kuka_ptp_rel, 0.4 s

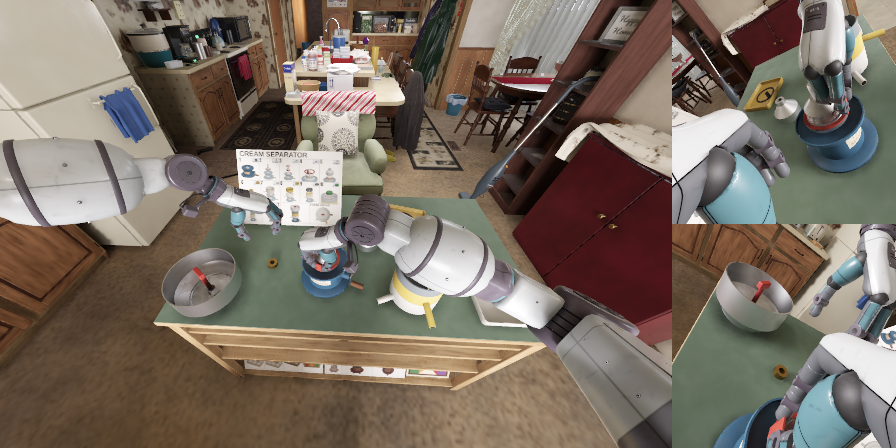R joints 66 35 -59 120 53 -68 1, 570 52 917, 9 1 -100, 37 93 5, 4, tips 22 39 153, 24 72 155, 9 56 78. L joints 120 62 -115 108 110 -39 -35, 654 228 963, 0 0 -100, -38 92 0, 60, tips 21 -18 153, 30 -98 154, 6 -98 155. Torso joints 490. Base. Head 0 45. Camera 190 0 1459, 71 0 -71, 0 -100 0

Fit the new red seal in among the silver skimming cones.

R: PTP_REL {A1 -0.01, A2 0.02, A3 0.00, A4 0.05, A5 -0.02, A6 -0.01, A7 0.03}
R: GRIP(7.8)
R: SET_thumb({thumb_x -0.5, thumb_y -4.1, thumb_z 0.2})
R: SET_index({index_x -0.5, index_y 4.9, index_z 0.2})
L: PTP_REL {A1 0.03, A2 0.03, A3 -0.01, A4 0.06, A5 -0.04, A6 0.01, A7 0.05}
